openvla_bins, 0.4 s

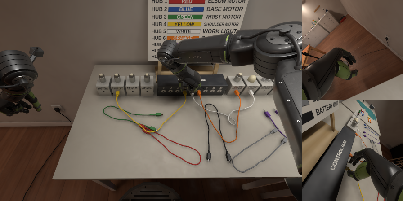R 163 -53 648, 0 58 81, 99 9 -6, 23, tips 15 28 125, 24 66 126, 6 65 126, -10 41 65, -22 40 58. L -416 27 496, 0 59 81, 100 1 -1, 22, tips 15 -28 125, 24 -65 126, 7 -66 126, -10 -41 66, -21 -40 59. Base. Head 0 52. Camera 552, 0 -62 -79

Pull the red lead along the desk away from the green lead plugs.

171 127 87 128 126 124 59 128 128 128 128 128 128 128 128 128 128 128 128 128 127 129 184 139 126 128 116 113 61 128 128 128 128 128 128 128 128 128 128 128 128 128 128 128 128 128 128 128 128
